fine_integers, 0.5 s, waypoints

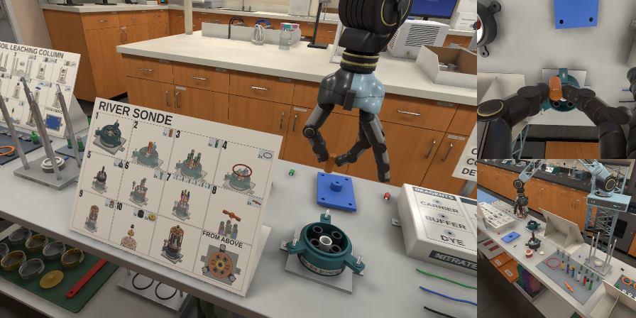R 527 -574 200, 0 0 -100, -26 -97 0, 12, tips 0 -20 175, 30 98 175, 0 15 177, -30 98 175. Base. Camera 3 -413 480, 86 6 -51, 11 -99 6
52706,-57400,19979,-31137,4112,27,1216,0,-2010,17515,3034,9833,17516,0,1536,17739,-3034,9831,17518,0,0,0

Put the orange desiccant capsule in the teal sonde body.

42506,-57350,15560,-31165,4140,20,5,0,-1030,17178,3034,9795,17535,0,30,17074,-3034,9793,17537,6,0,0
